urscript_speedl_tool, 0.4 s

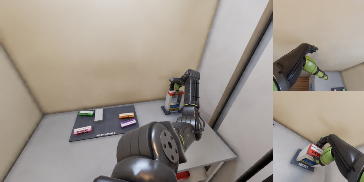R 265 471 698, -2 100 9, -16 -9 98, 34, tips 14 20 124, 25 68 125, 6 69 125, -10 43 56, -22 42 51. L -414 -99 -56, -29 59 75, 90 -10 43, 96, tips 15 12 123, 21 -106 124, 4 -106 125, -13 -107 122, -28 -104 102. Base. Head -79 33. Camera 1448, 0 55 83, 100 0 0

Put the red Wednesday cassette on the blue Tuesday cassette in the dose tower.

speedl(in_tool([-0.001, 0.000, 0.011, 0.00, 0.00, 0.00]), a=5) # right
rq_move(205) # right
set_thumb([0.004, 0.000, 0.000]) # right
set_index([0.000, 0.000, 0.000]) # right
set_middle([0.000, 0.000, 0.000]) # right
set_ring([0.000, 0.000, 0.000]) # right
set_little([0.000, 0.000, 0.000]) # right
speedl(in_tool([0.000, 0.000, -0.001, 0.00, 0.00, 0.00]), a=5) # left
rq_move(0) # left
set_thumb([0.000, 0.000, 0.000]) # left
set_index([0.000, 0.000, 0.000]) # left
set_middle([0.000, 0.000, 0.000]) # left
set_ring([0.000, 0.000, 0.000]) # left
set_little([0.000, 0.000, 0.000]) # left
set_base([0.000, 0.000, 0.000])
set_head([0.00, 0.00])
